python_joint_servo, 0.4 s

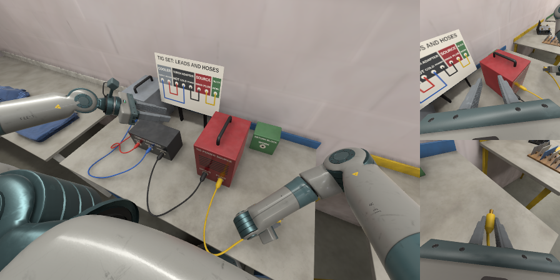R joints 71 1 -142 115 47 -100 5, 399 -155 887, 46 -50 -73, -73 -68 0, 24. L joints 102 103 -114 129 -75 27 -30, 488 406 1227, 65 -54 -53, -64 -77 0, 46. Torso joints 928. Base. Head 25 50. Camera 124 36 1649, 58 27 -77, 42 -91 0
right.servo_j([1.235, 0.009, -2.484, 2.012, 0.820, -1.753, 0.088])
right.gripper.move(0.024)
left.servo_j([1.785, 1.804, -1.989, 2.244, -1.304, 0.479, -0.519])
left.gripper.move(0.046)
torso.move(0.928)
base.move(0.000, 0.000, 0.000)
head.move(0.435, 0.873)

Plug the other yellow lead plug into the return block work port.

right.servo_j([1.285, 0.075, -2.406, 1.874, 0.583, -1.608, -0.379])
right.gripper.move(0.014)
left.servo_j([1.785, 1.805, -1.988, 2.246, -1.308, 0.479, -0.515])
head.move(0.432, 0.873)
